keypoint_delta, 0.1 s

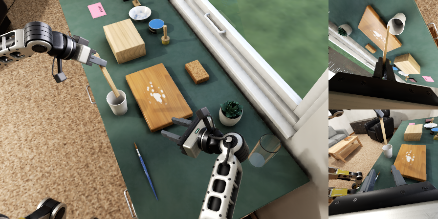R 2 637 347, -73 44 52, 58 0 81, 44. L -219 564 549, 51 79 34, -79 26 56, 6. Camera 829, -2 84 54, 100 3 0

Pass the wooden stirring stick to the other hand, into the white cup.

R500500500 L496505507495499503486504510
